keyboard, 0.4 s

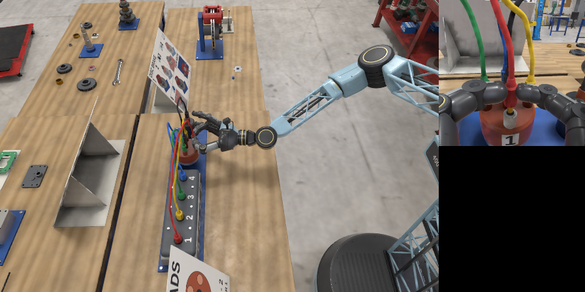R -130 918 823, -99 6 13, 13 2 99, 8, tips 0 -17 158, 30 94 176, 0 14 160, -30 94 177. Camera 1928, -3 77 64, 100 3 0

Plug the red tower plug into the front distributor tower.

> f5 x8
